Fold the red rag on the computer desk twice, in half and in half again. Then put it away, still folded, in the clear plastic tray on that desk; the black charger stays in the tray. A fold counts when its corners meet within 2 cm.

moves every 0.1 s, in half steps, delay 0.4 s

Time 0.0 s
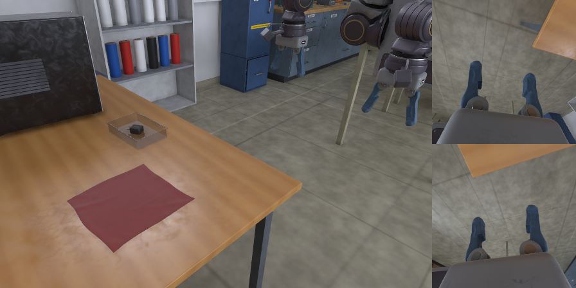C531 R552560451500600500431500572072e604470450 L593565388500600500431500572072e645483370

hold
B505499498
B517495492
B532491485
B545487479
B552485475
B551485475
B544488479
B532491485
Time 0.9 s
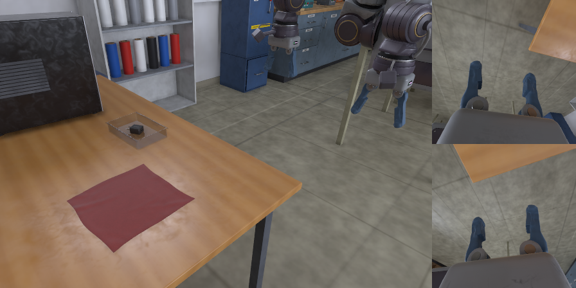C531 R542560449500600500434500575072e594470446 L580565385500600500434500575072e631483365

B515495492
hold
hold
hold
hold
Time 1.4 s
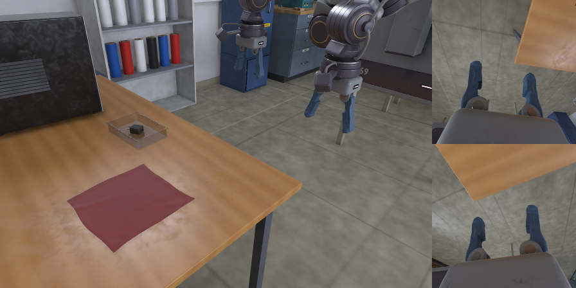C531 R523560446500600500439500579072e575470440 L557565380500600500439500579072e607483357

hold
hold
hold
R463508480500510507500 L502502515506524506460
R426518460500520512500 L505506529510546513460
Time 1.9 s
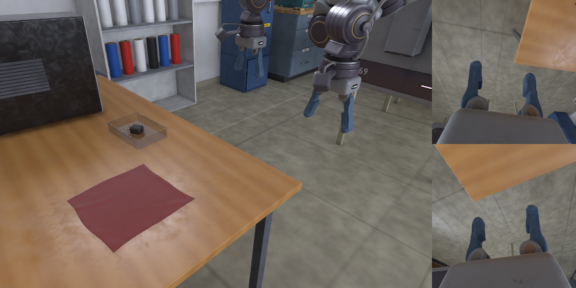C531 R524560447500600500439500579072e576470441 L558565381500600500439500579072e608483357

R396526444498528517500 L505508541513564518460
R386528439497530518500 L505508545514570520460
R383528438496530521500 L506508547512572521460
R384528435494530522500 L508506546511572524464
R384526435494530522500 L507508544508572526500
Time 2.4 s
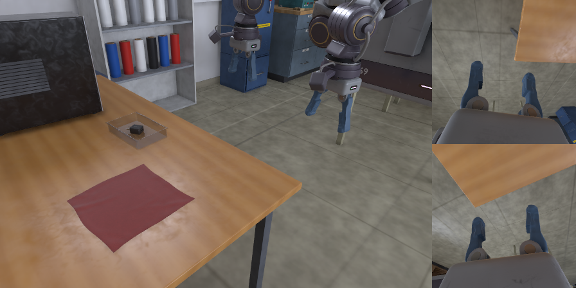C531 R515562442495600500446497584072e569471439 L559566384495600504456494590062e609482356

R384526435491530521500 L508508546507570528500
R383526438491530521500 L508508546505570529500
R383528438491530521500 L508506546505570532500
R383528438490530522500 L507506544503568533500
R382528436490530522500 L507506544501568534500
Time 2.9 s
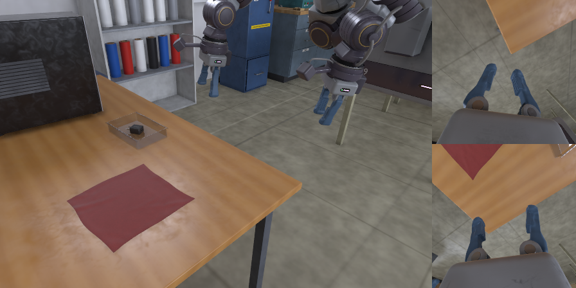C531 R491568429482598500466494594072e553479435 L560567394484597517508485598018e611481354

R382526436488530523500 L508506546499566535500
R389524439489528520500 L507506544498562536500e495504499
R422518457490520515500 L506504531499544526500
R458510478 L503502517500524516500
hold
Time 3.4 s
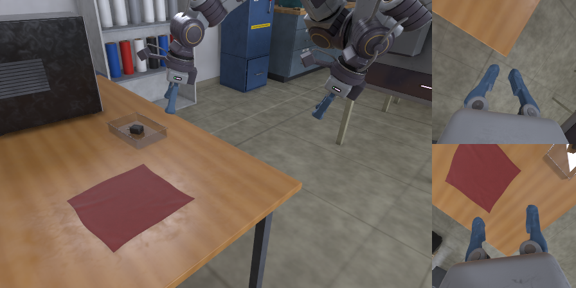C531 R465574415468595499489497599072e538492431 L562569404471591530561493579017e612481354

hold
hold
R499500498
hold
hold
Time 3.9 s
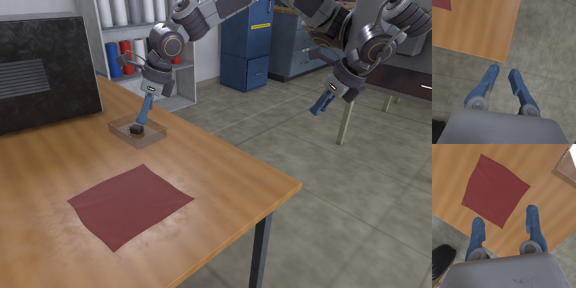C531 R458576411463593498496500600072e533500431 L562569407467588534573500569017e611482353

R500502500 L500504500
R500512500e502512496 L500512500e501512502
R500526500e502528496 L500526500e501526502
R500544500e501544497 L500542500e500542500
R500556500e499552498 L500556500e496554500
R500562500e497556499 L500564500e494558501
R500560500e500556500 L500562500e496558500
R500560500e500556500 L500560500e498556501
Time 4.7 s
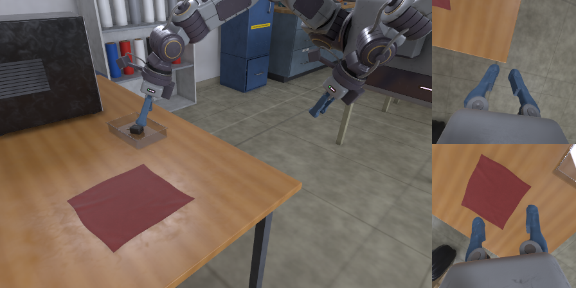C531 R457580411463593498496500600072e533504430 L562573407467588534572500569017e611485354

R500558500e500556500 L500556500e498556501
R500554500e500552500 L500552500e500554500
R500550500e500552500 L500552500e500552500
R500550500e500550500 L500552500e500552500
R500550500e500550500 L500552500e500552500
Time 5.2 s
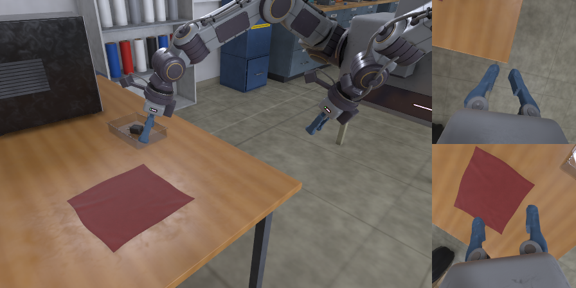C531 R457591411463593498496500600072e532516430 L562585407467588534572500569017e610497354

R500550500e500550500 L500550500e502550499
R500550500e500550500 L500548500e503550501
R500552500e500552500 L500550500e502552499
R500550500e502552499 L500550500e502552499
R500544500e503548501 L500544500e506550499
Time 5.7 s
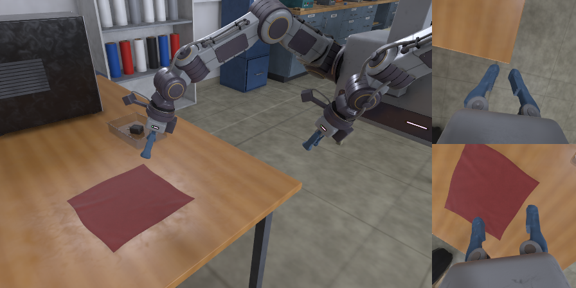C531 R457602411463593498496500600072e532526430 L562596407467588534572500569017e610508354

R500530500e504536502 L500530500e509538499
hold
L500506500
hold
hold
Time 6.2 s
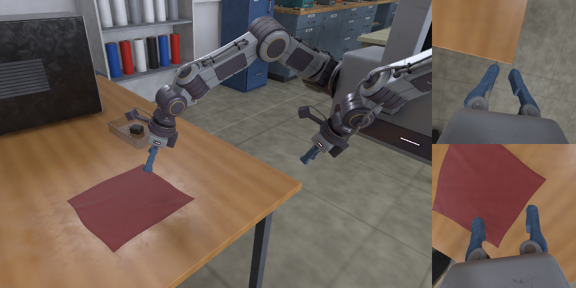C531 R457612411463593498496500600072e533536430 L562606407467588534572500569017e611518354

hold
hold
R499534494
R496566489501500502500
R496584486
R497580488
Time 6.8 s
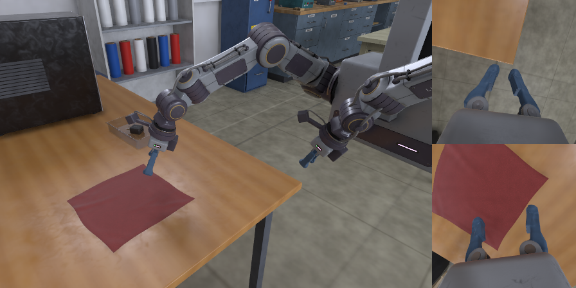C531 R457613411463593498496500600072e533537430 L562607407467588534572500569017e611519354

R498566492
R502552496
R518534503499500498500
R541518511499500494500
R566512518500500488500
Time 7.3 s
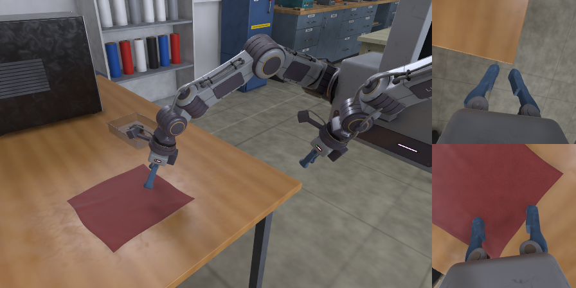C531 R457627409463593499496500600072e529547428 L562607407467588534572500569017e611519354

R586512525501502486500
R599512528500502484500
R609512532499504482500
R618512536500504479500
R627512536500504477500
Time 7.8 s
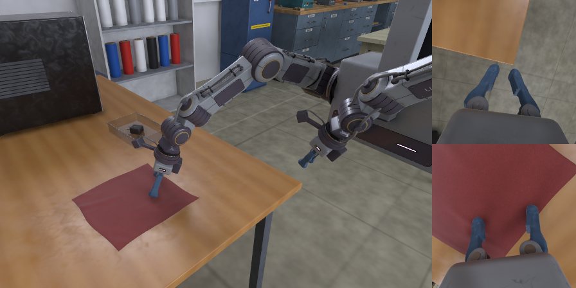C531 R462630410465594499496500600072e532543427 L562607407467588534572500569017e611519353

R630512538500504477500
R632512537500504477500
R628512537499504478500e534464503
R624512535499504478500e532470503
R617512534500502479500e528474505
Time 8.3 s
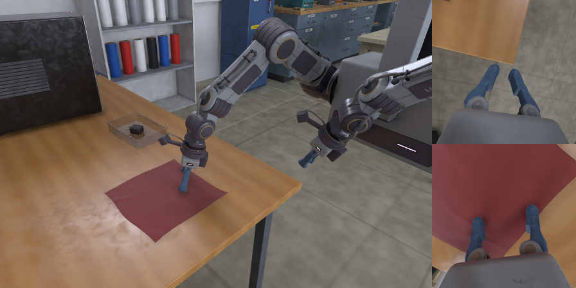C531 R484631417475597499498500600072e540531428 L562607407467588534572500569017e611519353

R610512531500502479500
R602512529499502482500
R594512527500504484500
R586512525500504484500
R577512522499502487500
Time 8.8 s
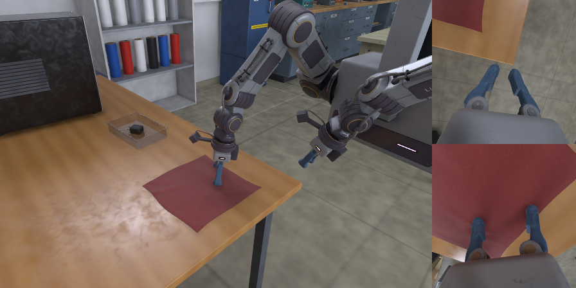C531 R508631424488599500500500600072e547523429 L562607407467588534572500569017e611519353

R557510515
R536510510500500493500
hold
hold
hold
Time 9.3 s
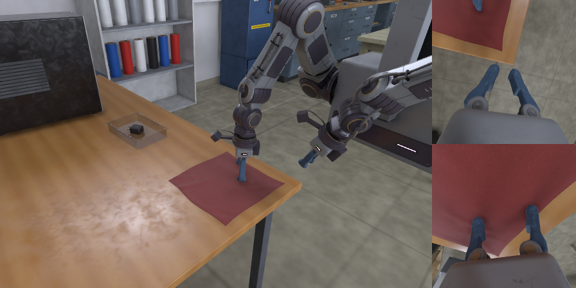C531 R524631429497600500502500600072e551520430 L562607407467588534572500569017e611519353

R507490500 L499504505
R507470505499504498490 L492510514
R498462524500522500490 L485518522
R484462548500542500460 L478522526
R477472564500558500460 L476526530500502500500
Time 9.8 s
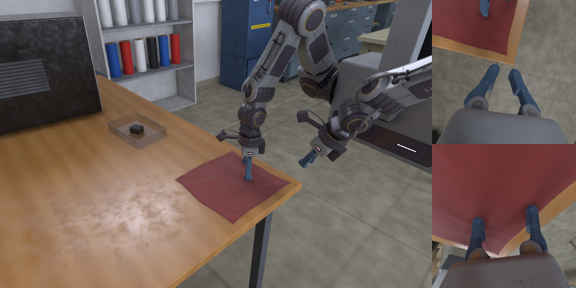C531 R527631429499600500502500600072e551519431 L562607407467588534572500569017e611519354

R476476571500564500460 L478528529
R477478573502566499466 L478530529
R477480573502566499500 L478530529
R477484573500566500500 L478536529
R478494570500564500500 L479542528
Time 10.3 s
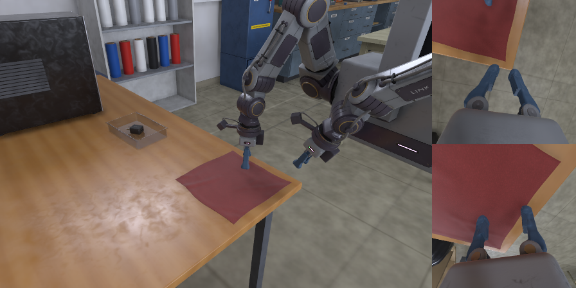C531 R525624437499600500525500597047e553514439 L558611412468588534573500569017e605523359

R484518556500548500500 L484554521e461542520
R490538536502530499500 L489560513e460552502
R496538516 L496546505e469544495
L500528500e483528494
Le495510499
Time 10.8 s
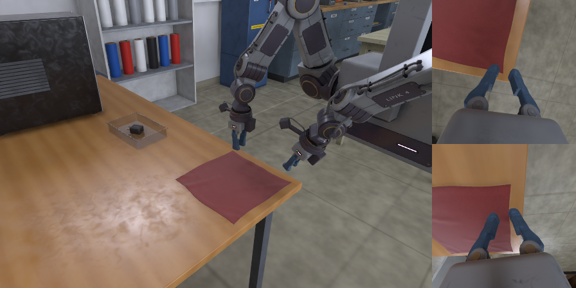C531 R520621452500600500566500575017e550512449 L554618418468588534573500568017e598529364

hold
hold
hold
R499510498 L499508498e494512494
R499520498 L498518497e489522493
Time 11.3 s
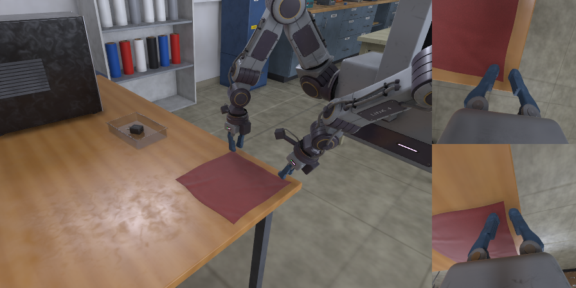C531 R519626455500600501573499569017e544515449 L553626419468588535573500568017e594534364

R498526497 L496526498e485530490
R498528497 L496528498e485530490
L499520498e489524493
L499512498
hold
L502506499499500498500
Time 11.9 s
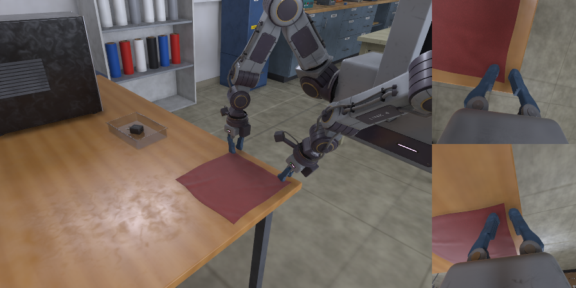C531 R519629455500600501573499569017e541518449 L552628419468588535573500568017e592538362

R502508499500500500483 L502506499499500498483
hold
hold
R504506502
hold
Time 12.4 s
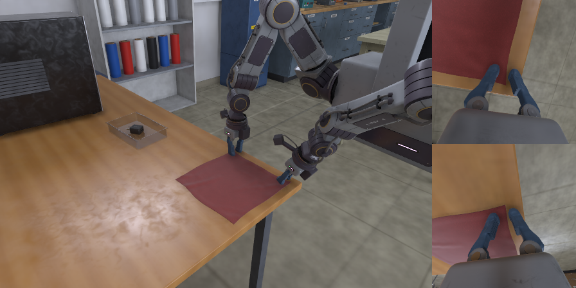C531 R519630454500600500573500569017e541518449 L552630419468588534573500568017e591539362

hold
hold
hold
R503500501 L502500499
R499480498 L498478497
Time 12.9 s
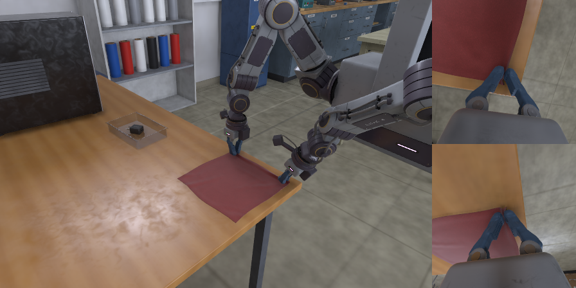C531 R519631454500600500573500569001e541519449 L552630418468588534573500568001e591540362

R491456492 L492456491
R476438479 L476436479
R461434465 L462434466
R446438450 L446438450
R435446438 L436448440
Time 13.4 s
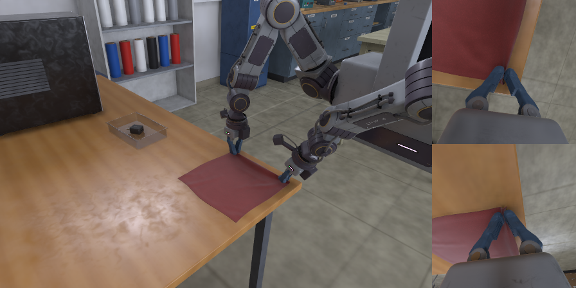C531 R518628454500600500573500569001e543517449 L552627418468588534573500568001e592538361

R426462432 L427462433
R421478428 L423478431
R422498429 L423498431
R427512433 L430512434
R450516453 L452514454
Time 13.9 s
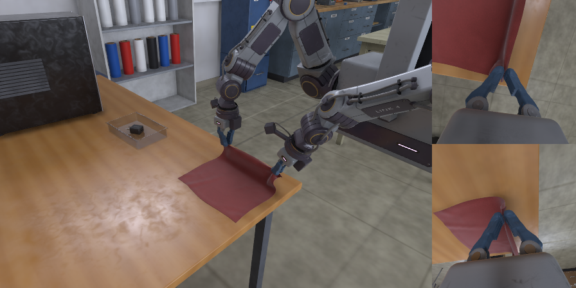C531 R506616442500600501573500569001e548514447 L539615407468589534573500568001e597533356

L474510476
hold
hold
hold
hold
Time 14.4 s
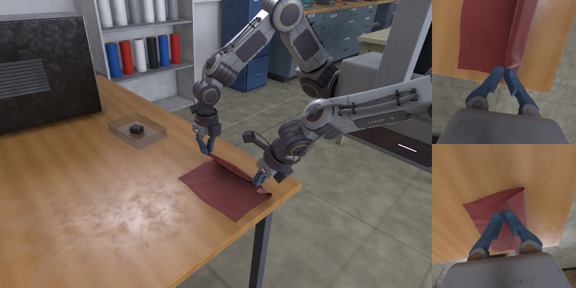C531 R495617432500600501573499569001e541520443 L529616396469589534573500568001e595537354

hold
R500500500
hold
R495502496 L497502495
R479516480 L479514480
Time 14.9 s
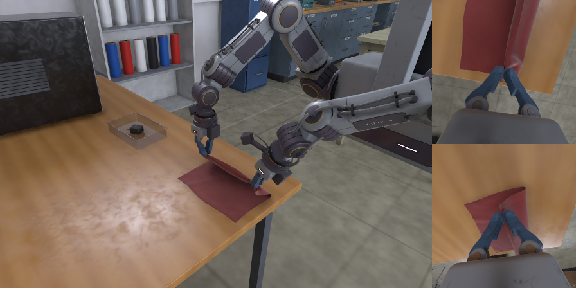C531 R495617432500600500573500569001e541520443 L528616396468588534573500568001e594538354

R460530463500502500500 L460528463500502500500
R447538452 L447538452
R446540450 L446540450
R452538456 L453538455
R458536459 L459536461
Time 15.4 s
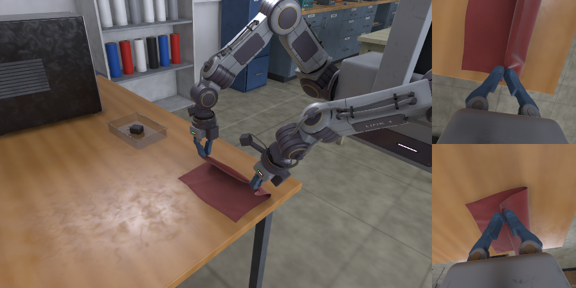C531 R492619429500600501573500569001e538523442 L526618394468588534573500568001e593540354

R465532467 L466534469
R473528474498500501521 L474530476498500501521
R482520485 L484520484
hold
hold
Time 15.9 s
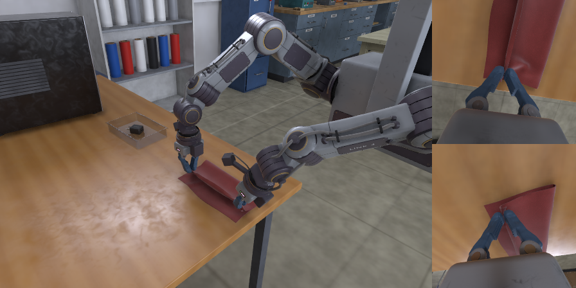C531 R482627420500600501573499568001e531534438 L516626385469588535574499567001e589550355

hold
hold
hold
hold
R488498495495500507500 L494500490495498507500
